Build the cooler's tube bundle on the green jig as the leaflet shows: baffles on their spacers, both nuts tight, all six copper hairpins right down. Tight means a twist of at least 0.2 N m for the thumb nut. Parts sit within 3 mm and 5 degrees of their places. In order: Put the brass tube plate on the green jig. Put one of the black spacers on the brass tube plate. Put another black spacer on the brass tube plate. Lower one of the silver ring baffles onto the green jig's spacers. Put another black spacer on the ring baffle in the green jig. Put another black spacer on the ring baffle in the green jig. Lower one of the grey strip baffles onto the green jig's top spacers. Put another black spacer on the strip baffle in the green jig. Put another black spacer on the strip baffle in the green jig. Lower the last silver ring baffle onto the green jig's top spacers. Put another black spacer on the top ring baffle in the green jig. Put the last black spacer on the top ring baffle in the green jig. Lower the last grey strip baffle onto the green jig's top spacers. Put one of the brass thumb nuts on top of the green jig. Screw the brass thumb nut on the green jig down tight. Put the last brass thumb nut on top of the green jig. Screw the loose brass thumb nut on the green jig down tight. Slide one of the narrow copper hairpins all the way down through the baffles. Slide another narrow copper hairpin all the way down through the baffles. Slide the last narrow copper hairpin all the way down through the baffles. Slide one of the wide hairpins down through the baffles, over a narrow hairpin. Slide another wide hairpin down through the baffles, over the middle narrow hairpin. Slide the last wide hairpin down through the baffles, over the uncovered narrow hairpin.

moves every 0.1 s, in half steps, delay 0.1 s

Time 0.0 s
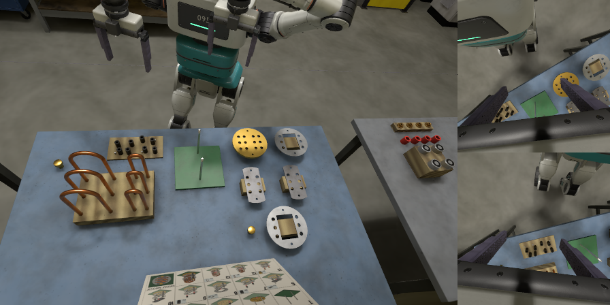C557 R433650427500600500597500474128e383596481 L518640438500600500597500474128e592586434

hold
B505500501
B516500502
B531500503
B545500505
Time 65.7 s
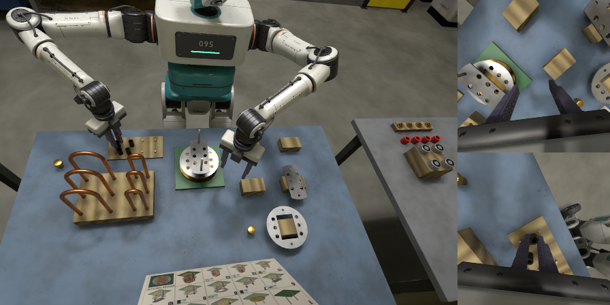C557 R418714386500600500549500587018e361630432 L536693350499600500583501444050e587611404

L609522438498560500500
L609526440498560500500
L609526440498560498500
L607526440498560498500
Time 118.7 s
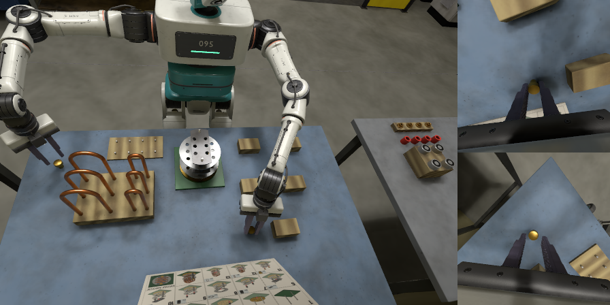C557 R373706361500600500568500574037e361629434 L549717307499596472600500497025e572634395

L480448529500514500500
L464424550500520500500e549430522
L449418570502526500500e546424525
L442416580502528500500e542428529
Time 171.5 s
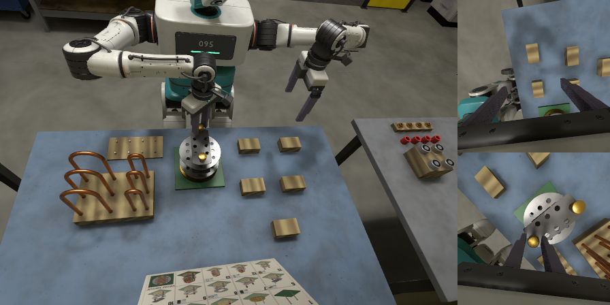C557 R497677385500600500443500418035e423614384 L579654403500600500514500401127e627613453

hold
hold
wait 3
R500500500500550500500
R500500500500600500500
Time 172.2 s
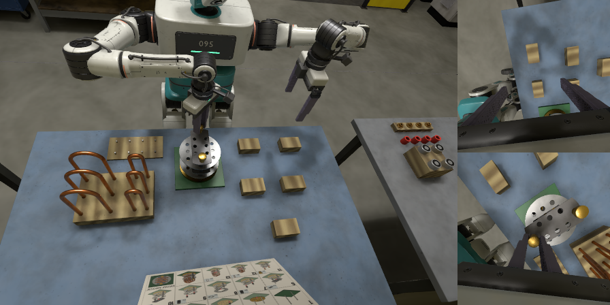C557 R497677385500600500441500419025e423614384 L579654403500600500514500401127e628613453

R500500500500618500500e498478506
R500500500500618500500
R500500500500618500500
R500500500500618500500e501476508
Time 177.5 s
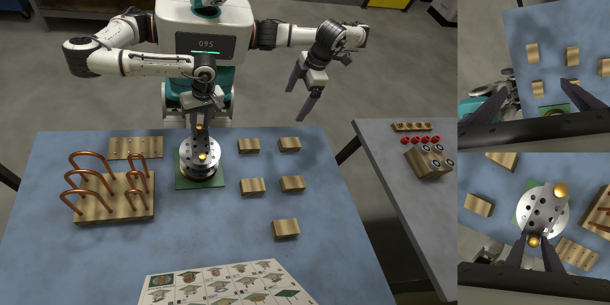C557 R497677385500600500422500437035e423614384 L579654403500600500514500401127e628613453

R500500500500432500500
R500500500500476500500
hold
hold
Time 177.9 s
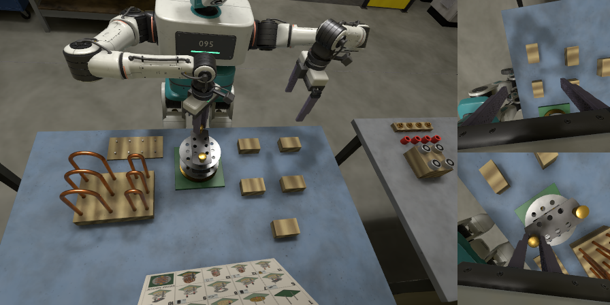C557 R497677385500600500445500417025e423615383 L579654403500600500514500401127e628613453

hold
R500500500500550500500
R500500500500600500500e500484504
R500500500500618500500
R500500500500618500500e497476508
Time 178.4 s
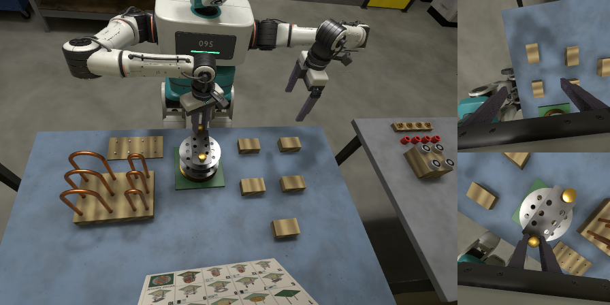C557 R497677385500600500408500462025e423613384 L579654403500600500514500401127e628613453

R500500500500618500500
R500500500500618500500
R500500500500618500500e501474508
R500500500500618500500
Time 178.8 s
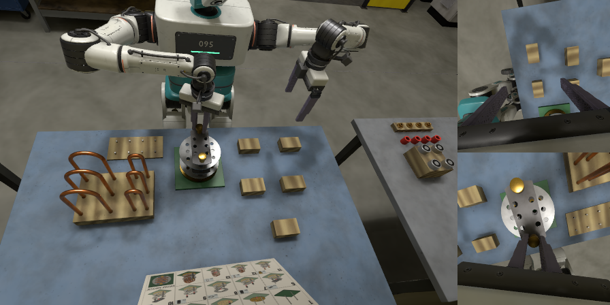C557 R497677385500600500412500548025e422608386 L579653403500600500514500401127e627613453

R500500500500618500500e501474510
R500500500500620500500
R500500500500620500500e505474510
R500500498500618500500
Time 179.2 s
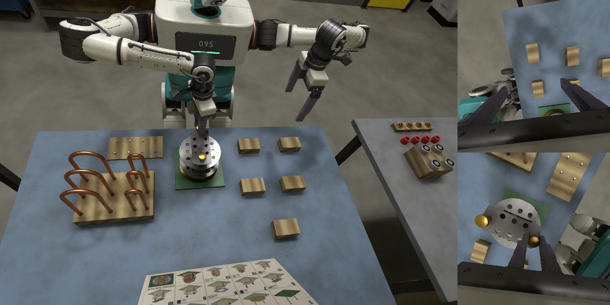C557 R497677385500600500483500599025e422602388 L579654403500600500514500401127e627613453

R500500498500618500500e507468515
R500500498500618500500
R500500498500618500500e509468517
R500500498500618500500
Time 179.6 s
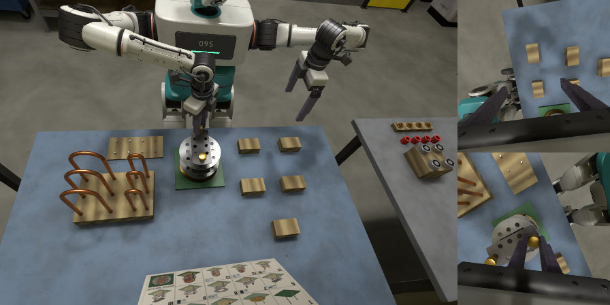C557 R497677385500600500566500575025e424595391 L579654403500600500514500401127e628613453

R500500498500620500500e511466519
R500500498500620500500
R500500498500618500500e514464521
R500500498500618500500
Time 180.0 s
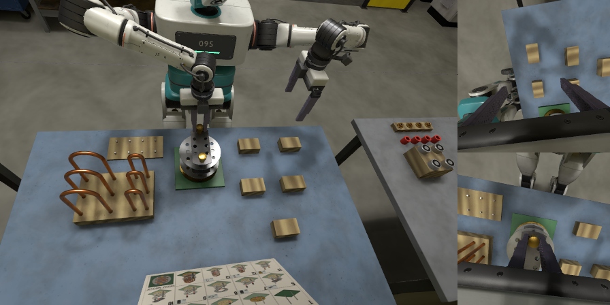C557 R497677385500600500600500495025e426588395 L579654403500600500514500401127e628613453

R500500498500618500500e518464527
R500500498500618500500
R500500498500618500500e522464532
R500500498500610500510
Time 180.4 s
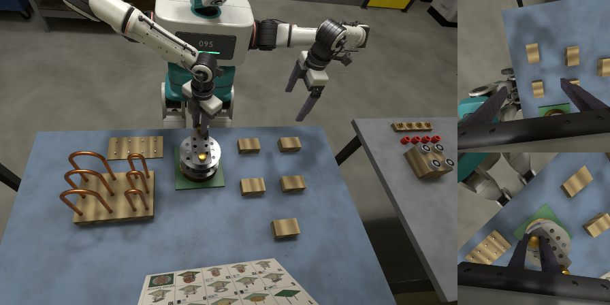C557 R497677385500600500559500419026e430580401 L579654403500600500514500401127e627613453

R500500498500570500509
hold
hold
hold
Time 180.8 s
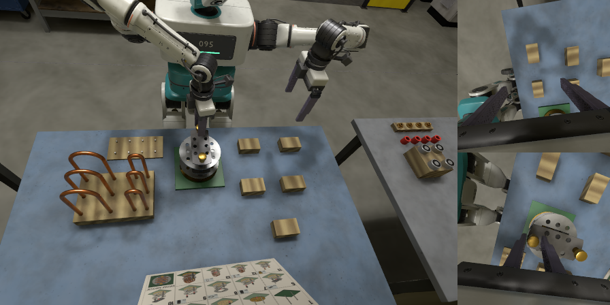C557 R497677384500600500531500405035e432578404 L579654403500600500514500401127e627613453

hold
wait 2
R500500500500452500500e493510489
R500500500500404500500
R498500500500388500500
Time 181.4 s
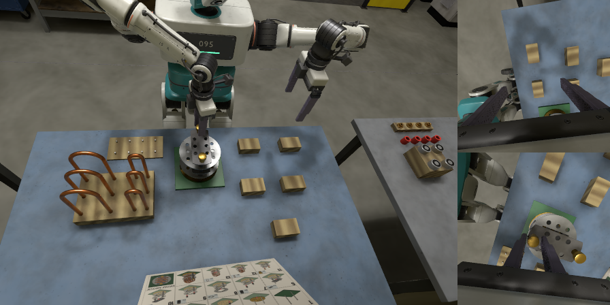C557 R498677385500600500554500416035e430581401 L579654403500600500514500401127e628613453

R498502500500386500500e480534472
R500502500500386500500
R500500500500386500500
R500500500500386500500e488534477
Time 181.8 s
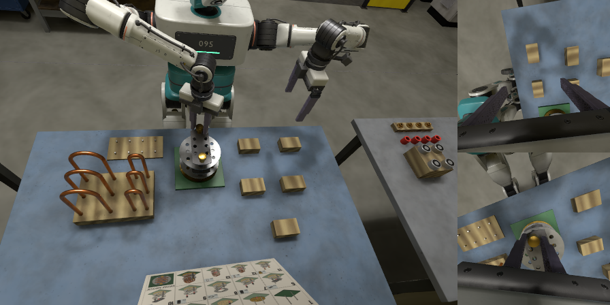C557 R497677385501600500599499486035e426589395 L579654403500600500514500401127e628613453

R500500500500386500500
R502500500500384500500e493530483
R500500500500384500500
R500500500500386500500
